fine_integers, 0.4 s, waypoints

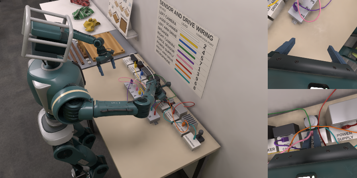R 638 -109 68, 51 0 -86, -1 -100 0, 9. L 393 261 142, 8 -40 -91, -91 -40 9, 110. Base. Camera -12 -936 1167, 33 64 -70, 89 -46 0
63775,-10864,6802,-30304,176,-8263,900,39312,26085,14214,23665,-15250,4192,11000,0,0,0

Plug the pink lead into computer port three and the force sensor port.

63525,-10862,5949,-30314,170,-8258,0,39411,26072,14251,23653,-15272,4185,11000,-5,-3,0
